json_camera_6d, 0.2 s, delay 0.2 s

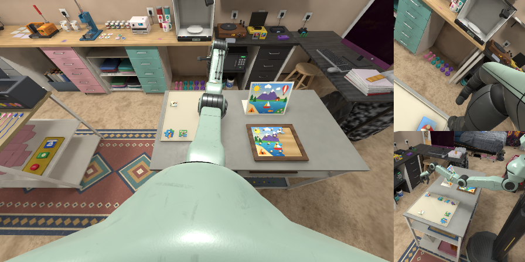R 88 -389 908, 1 54 84, -3 -84 54, 14, tips 20 33 148, 21 79 150, 8 52 90, -14 48 80. Base. Head 0 57. Camera 754, -1 -54 -84
{"arm": {"position": [0.088, -0.389, 0.908], "rotation": [-0.999, 0.035, -0.008, -0.034, -0.843, 0.536], "gripper": 0.014, "thumb": [0.020, 0.033, 0.148], "index": [0.021, 0.079, 0.150], "middle": [0.008, 0.052, 0.090], "ring": [-0.014, 0.048, 0.080]}, "base": [0.000, 0.000, 0.000], "head": [0.000, 1.000]}

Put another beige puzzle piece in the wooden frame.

{"arm": {"position": [0.089, -0.372, 0.934], "rotation": [-0.999, 0.035, -0.008, -0.034, -0.843, 0.536], "gripper": 0.014, "thumb": [0.020, 0.033, 0.148], "index": [0.021, 0.079, 0.150], "middle": [0.008, 0.052, 0.090], "ring": [-0.014, 0.048, 0.080]}, "base": [0.000, 0.000, 0.000], "head": [-0.001, 1.000]}
